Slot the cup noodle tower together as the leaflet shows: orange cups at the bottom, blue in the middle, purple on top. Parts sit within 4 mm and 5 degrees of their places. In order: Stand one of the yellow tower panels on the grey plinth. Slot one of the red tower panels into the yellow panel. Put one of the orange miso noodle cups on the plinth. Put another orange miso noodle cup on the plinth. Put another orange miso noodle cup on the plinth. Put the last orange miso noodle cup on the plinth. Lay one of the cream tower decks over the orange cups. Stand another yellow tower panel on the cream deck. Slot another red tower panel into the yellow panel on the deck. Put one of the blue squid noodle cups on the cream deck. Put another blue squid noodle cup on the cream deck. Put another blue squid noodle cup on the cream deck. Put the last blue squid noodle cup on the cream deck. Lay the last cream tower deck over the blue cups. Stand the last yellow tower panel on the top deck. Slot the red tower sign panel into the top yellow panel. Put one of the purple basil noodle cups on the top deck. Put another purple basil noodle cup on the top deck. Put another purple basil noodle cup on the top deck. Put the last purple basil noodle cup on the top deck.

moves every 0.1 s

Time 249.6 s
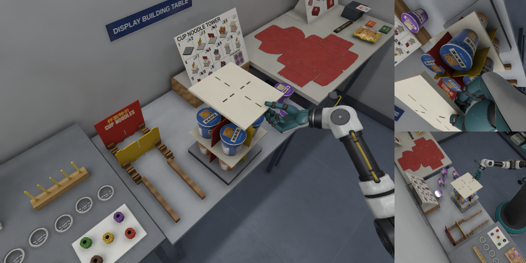C553 R559650384411479540481598508003t515533625i522552624m506551623r491540560l480539554e617645280

hold
hold
hold
hold
hold
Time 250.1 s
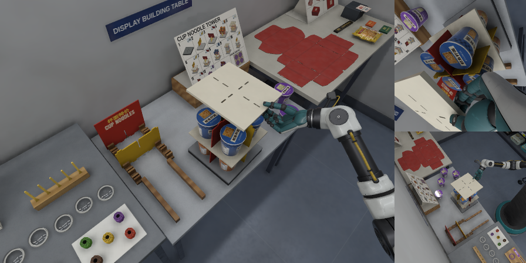C553 R558650384411479540481598508003t516533625i522552624m506551623r491540560l480539554e617645281

hold
hold
hold
R499508499501501499500
R499520500501501497500
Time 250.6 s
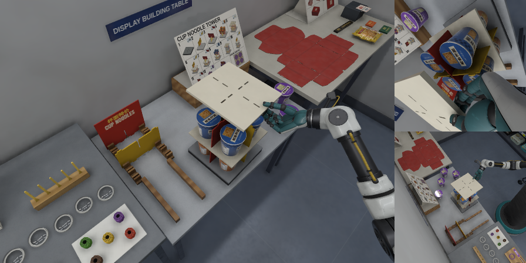C553 R557651384411480540482598509003t515533625i522552624m506551623r491540560l480539554e616645280

R499526500501501496500
R498527500501501496500
R498528500501502496500
R499527500502502496500
R500523500502502497500
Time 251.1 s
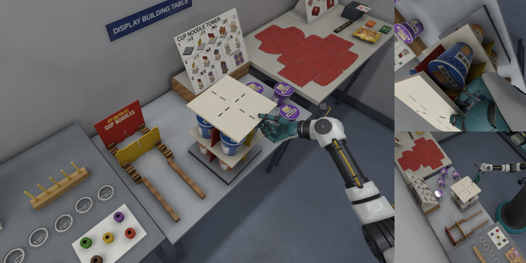C553 R557665385410485542489599511003t516533625i522552624m506551623r491540560l480539554e611649279

R499517499501501498500
R499508499
R499501499500500499500
hold
hold
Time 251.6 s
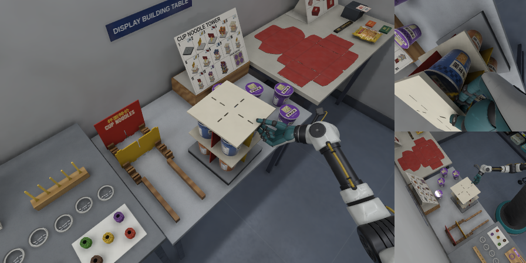C553 R557673385410488543492599512003t516533625i522552624m506551623r491540560l480539554e609649279

hold
hold
hold
R500497498
hold
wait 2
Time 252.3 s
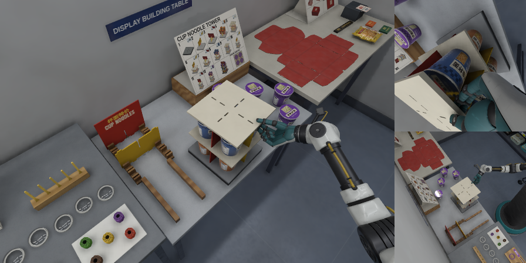C553 R557672385410488543492599512003t516533625i522552624m506551623r491540560l480539554e610649278

hold
R500501498501501501500
R501502498501502501500
R501502498
R500501499
